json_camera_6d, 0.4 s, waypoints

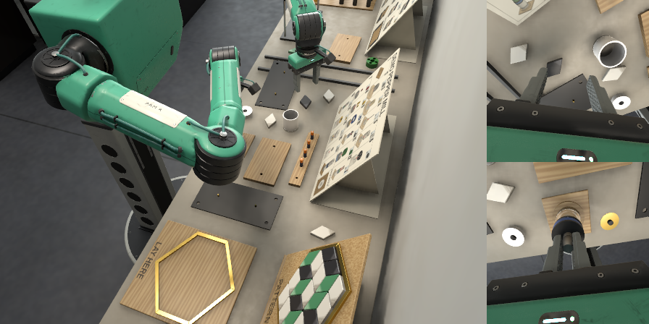R -33 -142 1230, 9 64 76, -37 73 -57, 15. L 205 -255 1288, 10 64 76, -88 42 -24, 59. Base. Camera 975, -10 -64 -77
{"right": {"position": [-0.033, -0.142, 1.230], "rotation": [0.924, 0.232, -0.303, -0.371, 0.730, -0.573], "gripper": 0.015}, "left": {"position": [0.205, -0.255, 1.288], "rotation": [0.473, 0.646, -0.600, -0.876, 0.421, -0.237], "gripper": 0.059}, "base": [0.000, 0.000, 0.000]}

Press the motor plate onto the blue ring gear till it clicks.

{"right": {"position": [-0.033, -0.141, 1.231], "rotation": [0.924, 0.230, -0.305, -0.370, 0.737, -0.566], "gripper": 0.029}, "left": {"position": [0.205, -0.255, 1.288], "rotation": [0.473, 0.646, -0.600, -0.876, 0.422, -0.236], "gripper": 0.059}, "base": [0.000, 0.000, 0.000]}
